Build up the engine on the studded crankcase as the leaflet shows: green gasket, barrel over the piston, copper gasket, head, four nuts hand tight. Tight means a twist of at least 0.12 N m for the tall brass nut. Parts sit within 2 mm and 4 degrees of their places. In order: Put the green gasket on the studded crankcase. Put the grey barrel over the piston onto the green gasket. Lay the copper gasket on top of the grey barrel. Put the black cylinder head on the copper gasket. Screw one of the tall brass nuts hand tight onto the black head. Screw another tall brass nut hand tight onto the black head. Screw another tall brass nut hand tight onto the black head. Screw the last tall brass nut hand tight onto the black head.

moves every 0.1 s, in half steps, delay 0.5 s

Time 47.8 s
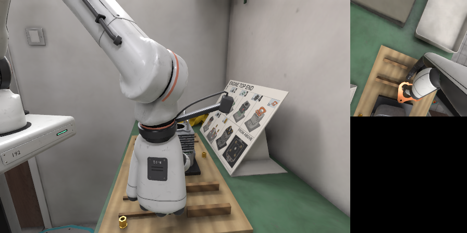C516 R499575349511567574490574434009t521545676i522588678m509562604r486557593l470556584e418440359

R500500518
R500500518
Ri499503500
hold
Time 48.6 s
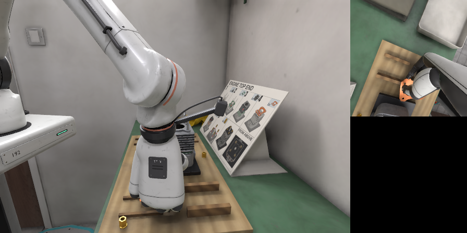C516 R498578355511568573490573433010t521544677i522587678m509562606r486557593l470556584e419440361

Rt500505500
Rt500505500i501495500
Rt500504500i501493500
Rt500504500i501493500
Rt500504500i501494500
Rt500504500i501493499
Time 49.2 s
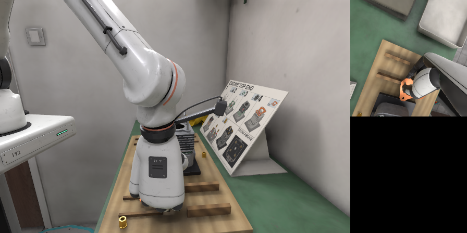C516 R498578355510568573490573433005t521548677i522585679m509562606r486557593l470556584e419440361

R498498501t500505498i501493497m500500499
Rt501512496i502487495m500499495r500500496l501501497
Rt502519493i503483493l501501496
Rm500500495r500500496
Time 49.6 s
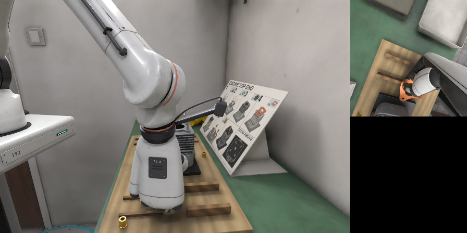C516 R498578355510568573490574433000t521552677i523579679m509562606r486557593l470556584e419440361

R499498498498500501500m500500495r500500496l501501497
R499496498r500500496l501501497
R498492501m500500496r500501496l500501497
R498486504m500500496r500501496l500501497
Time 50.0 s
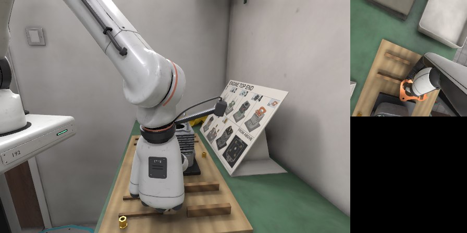C516 R498578355511568573490574433000t522553676i524575677m509561603r486557591l470556583e419440361

R498482504
R500478506m500500496r500501496l500501497
R500478506
R500476506m500501497r499501497l500501497
